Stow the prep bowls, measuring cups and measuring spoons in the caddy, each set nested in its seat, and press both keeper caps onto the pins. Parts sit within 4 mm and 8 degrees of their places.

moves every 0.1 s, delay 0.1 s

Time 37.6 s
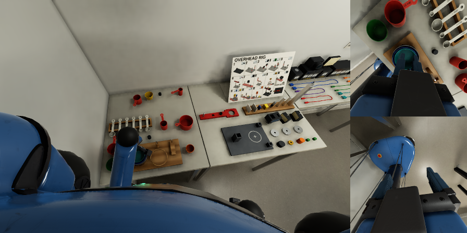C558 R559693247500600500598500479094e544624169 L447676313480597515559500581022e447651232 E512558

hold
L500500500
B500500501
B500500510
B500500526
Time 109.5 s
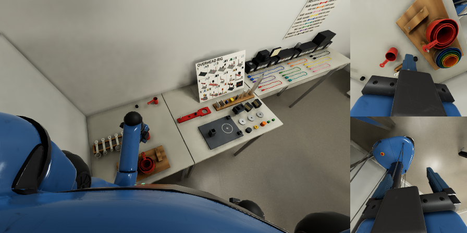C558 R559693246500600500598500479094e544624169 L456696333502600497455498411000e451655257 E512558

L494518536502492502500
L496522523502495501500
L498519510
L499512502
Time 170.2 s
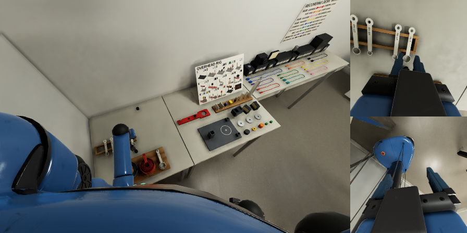C558 R559693247500600500598500479094e544624169 L429716343490597524592500539030e453654251 E512558

hold
hold
hold
L499504504
L496508510
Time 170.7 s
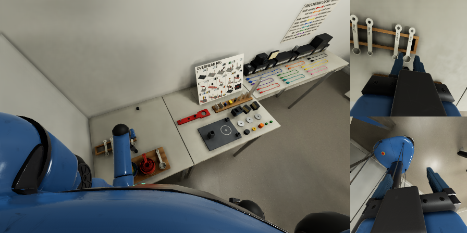C558 R559693247500600500598500479094e544624169 L428716343490597524592500539030e453654251 E512558

L492512520
L490517525500501500500
L493519520
L496518512
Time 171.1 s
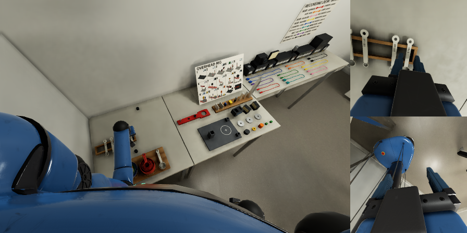C558 R559693247500600500598500479094e544624169 L425723352490597524592500538030e451655260 E512558

L499513505
L500508500
hold
hold
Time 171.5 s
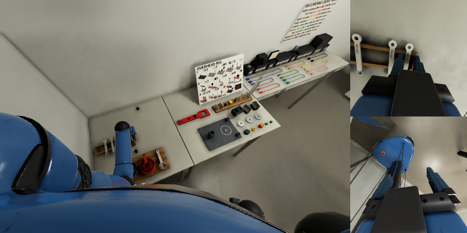C558 R559693247500600500598500479094e544624169 L424728354490597524592500538030e450655264 E512558

L500500500500500500492
hold
hold
L500500500500500500492
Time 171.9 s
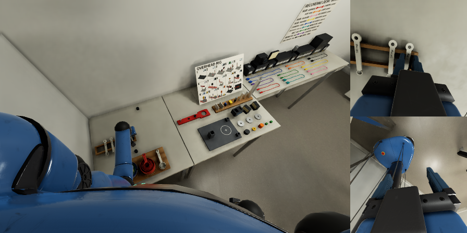C558 R559693247500600500598500479094e544624169 L424728353490597524592500538022e450655264 E512558

hold
L500499500500500500494
hold
L500500500500500500495
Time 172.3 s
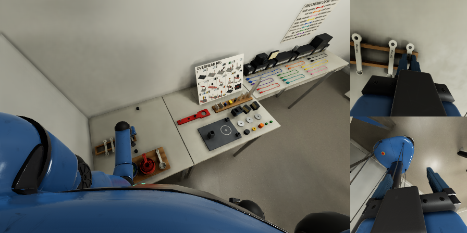C558 R559693247500600500598500479094e544624169 L424728354490597524592500538012e450655264 E512558

hold
L500500500500500500495
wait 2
L500495500
L500489500
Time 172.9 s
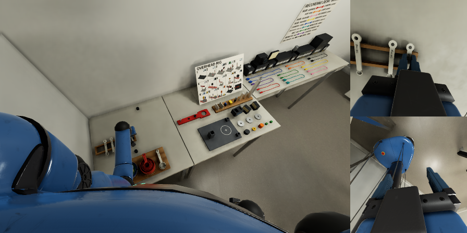C558 R559693247500600500598500479094e544624169 L424728354490597524592500538012e450655264 E512558

L500480500
L501470499
L504459497
L509454494
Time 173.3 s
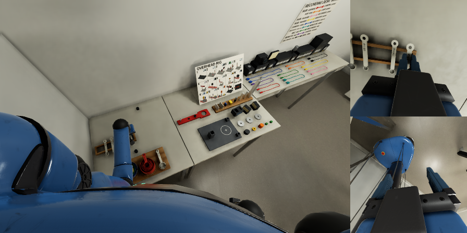C558 R559693247500600500598500479094e544624169 L425719353490597524592500538012e450655262 E512558

L517457487
L526463481
L536477474
L543490469
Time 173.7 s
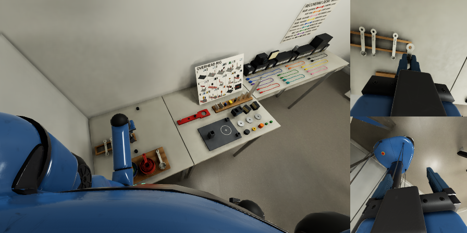C558 R559693247500600500598500479094e544624169 L432700348490596524592500538012e452655256 E512558

L546498467
L547501468
L546501469
L544501469
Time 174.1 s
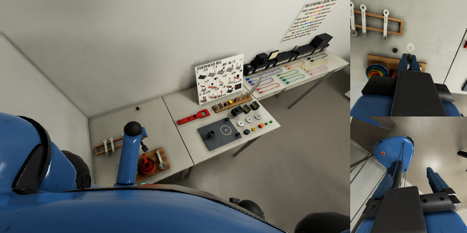C558 R559693247500600500598500479094e544624169 L451698334489596524592501538012e450653242 E512558

L543506470499499499500
L541513471
L532523478
L521530487
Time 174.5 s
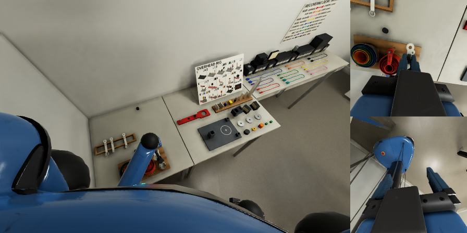C558 R559693247500600500598500479094e544624169 L470700321489597524592501539012e441652237 E512558

L511525494
L504516498
hold
L499502499
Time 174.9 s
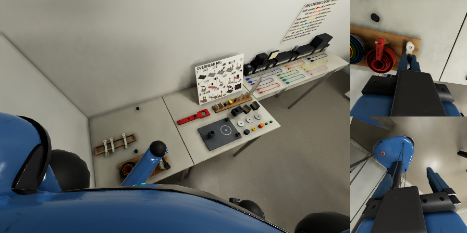C558 R559693247500600500598500479094e544624169 L476710318490597523592500539012e438651238 E512558

hold
L500500500
hold
hold
hold
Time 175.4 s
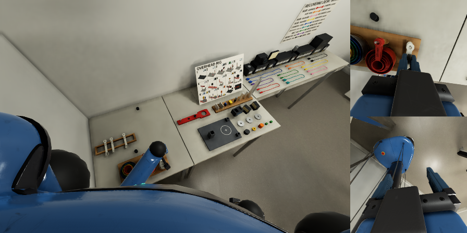C558 R559693247500600500598500479094e544624169 L476711318490597523592500539012e438651238 E512558

L500504500
L500507500501501499500
L499509500
L498511500
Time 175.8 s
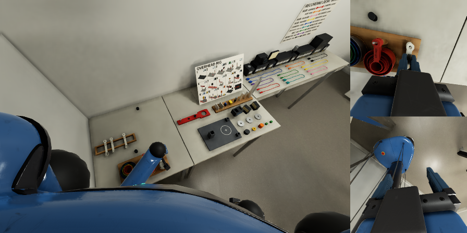C558 R559693247500600500598500479094e544624169 L476713318491597524592499539012e438651237 E512558

L499509500
L500506500
hold
L500501500
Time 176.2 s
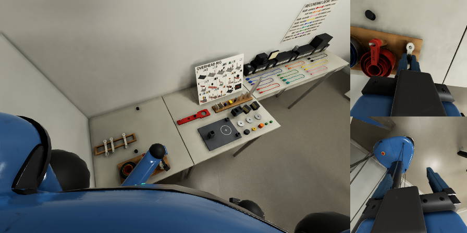C558 R559693247500600500598500479094e544624169 L476717318491597524592499538012e438651237 E512558

hold
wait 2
L500505501
L500511501
L500511501
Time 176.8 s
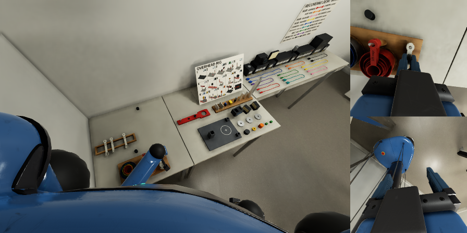C558 R559693247500600500598500479094e544624169 L476718318491597524592499538012e438651237 E512558

L500508500500500500515
L500504500500500500509
hold
hold
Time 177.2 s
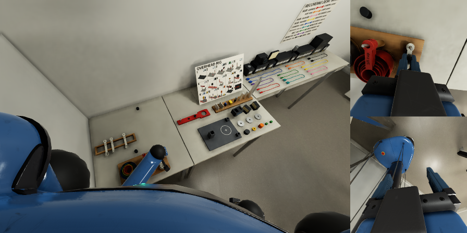C558 R559693247500600500598500479094e544624169 L476721318491597524592499538012e438652238 E512558

hold
hold
hold
hold
L500494499
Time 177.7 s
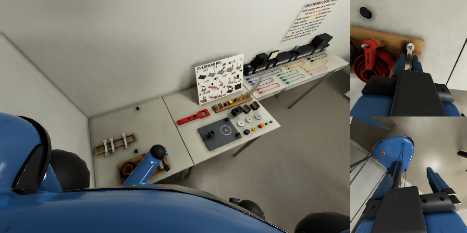C558 R559693247500600500598500479094e544624169 L476721318491597524592499538021e438652238 E512558

L498487500500500500509
L491480506
L482476513
L472479521
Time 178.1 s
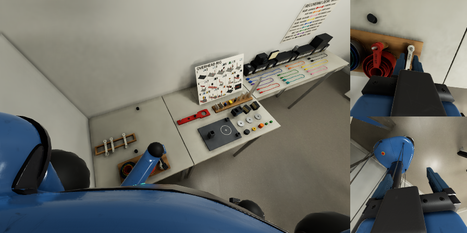C558 R559693247500600500598500479094e544624169 L473715320491597524592499538030e439651237 E512558

L463486526
L457493525
L454496523500500501500
L452499518
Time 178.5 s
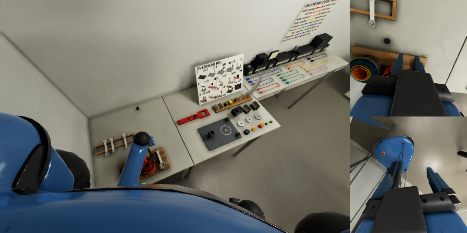C558 R559693247500600500598500479094e544624169 L456709330492597524592499538030e447652237 E512558

L451500514
L449500509
L448499505
L447499501
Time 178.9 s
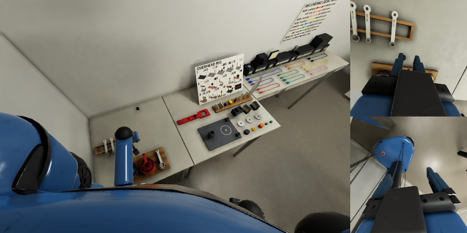C558 R559693247500600500598500479094e544624169 L434709335492597524592499538030e454653242 E512558

L447499497
L449501494
L450504493
L451505489
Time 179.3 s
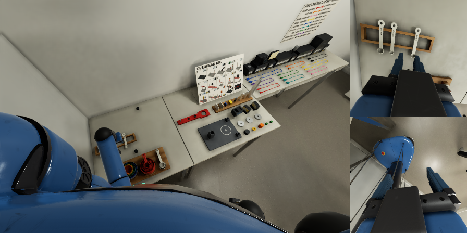C558 R559693247500600500598500479094e544624169 L411709334491597524592499538030e456654249 E512558

L453505485
L461509485
L470513487
L482512492
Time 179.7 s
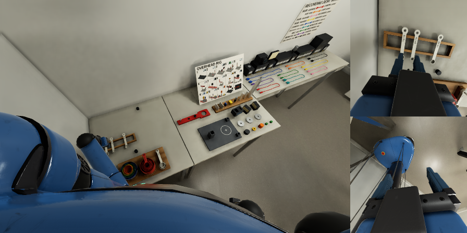C558 R559693247500600500598500479094e544624169 L392713328491597524592499538030e454655256 E512558

L492510496499500501500
L497506499
hold
hold
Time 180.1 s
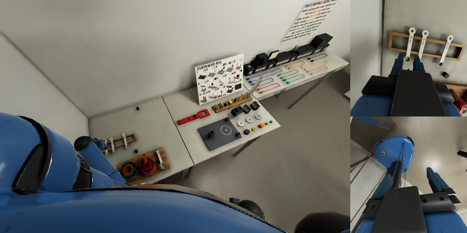C558 R559693247500600500598500479094e544624169 L388716326491597524592500538030e452655257 E512558

hold
hold
L498503504
L496507510
L493513518500499500500
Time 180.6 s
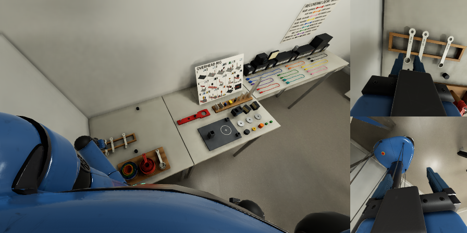C558 R559693247500600500598500479094e544624169 L388717327490597524592500538030e452655258 E512558

L492518523
L492519520
L495518512
L498513505
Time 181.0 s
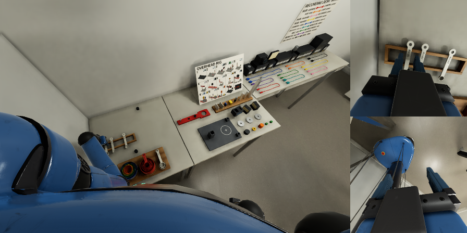C558 R559693246500600500598500479094e544624169 L385725336490597523592500539030e445654264 E512558

L500507501
L501503499
hold
L500500500
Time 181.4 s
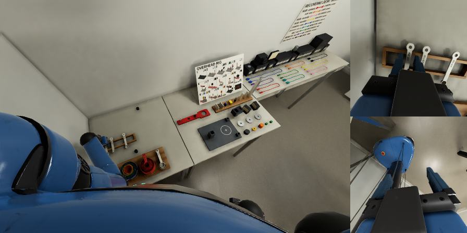C558 R559693247500600500598500479094e544624169 L384728336490597523592500539030e444654266 E512558

L499500501500500500492
hold
L500499500
L500499499500500500492
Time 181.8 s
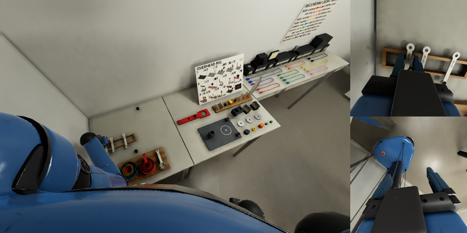C558 R559693247500600500598500479094e544624169 L384728336490597523592500539022e444654266 E512558

L500500499500500500492
L500500500500500500492
L500499500500500500494
hold
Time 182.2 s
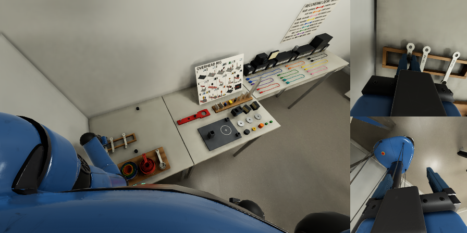C558 R559693247500600500598500479094e544624169 L384728336490597523592500539012e444654266 E512558

L500500500
L500500500500500500495
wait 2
L500496500
L501490500
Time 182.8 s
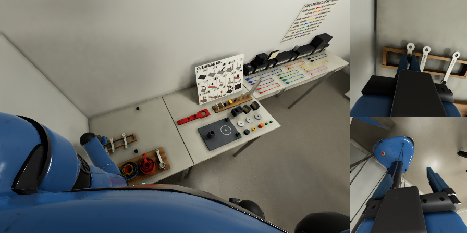C558 R559693247500600500598500479094e544624169 L384728336490597523592500539012e444654266 E512558

L503480500
L506472502
L516467505500500500500
L527466508
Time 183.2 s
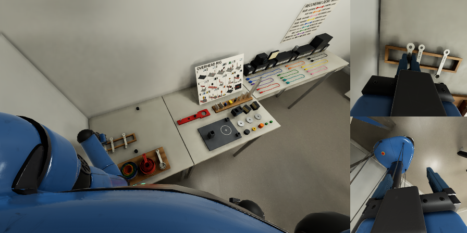C558 R559693247500600500598500479094e544624169 L387718337490597524592500539012e446654264 E512558

L537472511
L546481513
L551490511
L554496506
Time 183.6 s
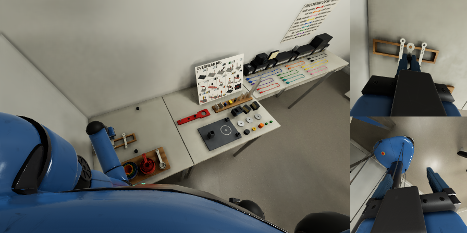C558 R559693247500600500598500479094e544624169 L404707342490597523592501539012e450655260 E512558

L554498501
L554499497
L554500494
L554501491
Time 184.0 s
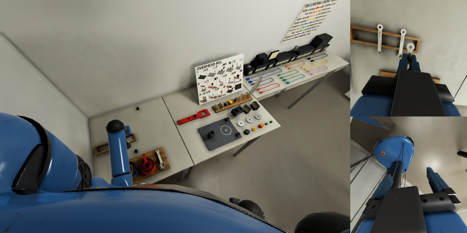C558 R559693247500600500598500479094e544624169 L428706342489597523592501539012e453655252 E512558

L552500487
L550499484
L550500480
L549501475
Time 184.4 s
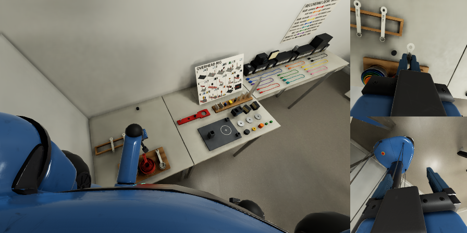C558 R559693247500600500598500479094e544624169 L451706336489597524592501539012e451654244 E512558

L546502471
L542504469
L534508472
L526512477
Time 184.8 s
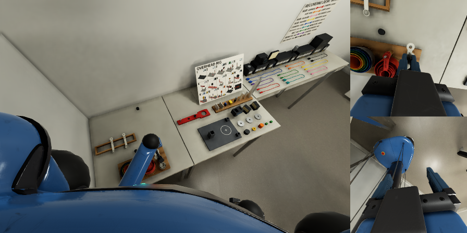C558 R559693247500600500598500479094e544624169 L470707324489597524592500539012e443652238 E512558

L516513485
L507511492
hold
L500502499
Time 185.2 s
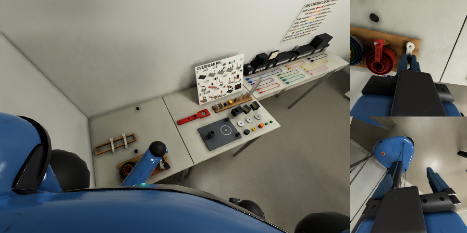C558 R559693247500600500598500479094e544624169 L476711318490597523592500539012e438651237 E512558

hold
hold
hold
L500503500
L500507500
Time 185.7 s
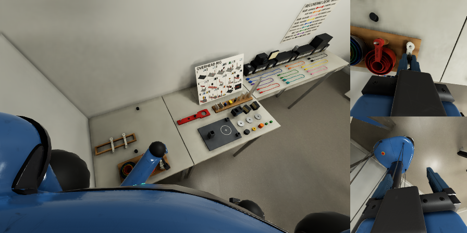C558 R559693247500600500598500479094e544624169 L476712318490597524592500539012e438651237 E512558

L500509500
L500509500
L500507500
L500505500
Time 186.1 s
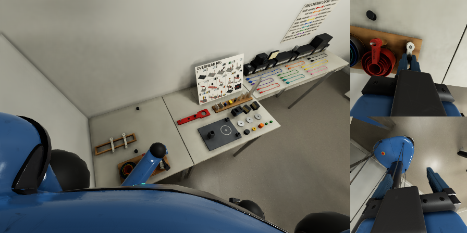C558 R559693247500600500598500479094e544624169 L476716318490597523592500539012e438651238 E512558

hold
L501501500
hold
hold
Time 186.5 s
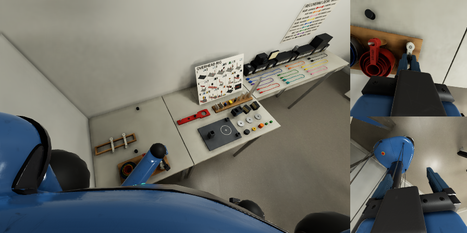C558 R559693247500600500598500479094e544624169 L476717318490597523592500539012e438651238 E512558

hold
L500504500500499500500
L500508500
L499508500
L499506500500500500514
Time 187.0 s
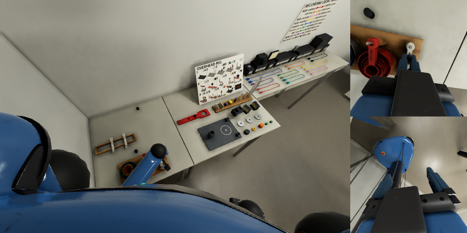C558 R559693247500600500598500479094e544624169 L476719318490597523592500540012e438652238 E512558

L499504500500500500509
hold
hold
hold
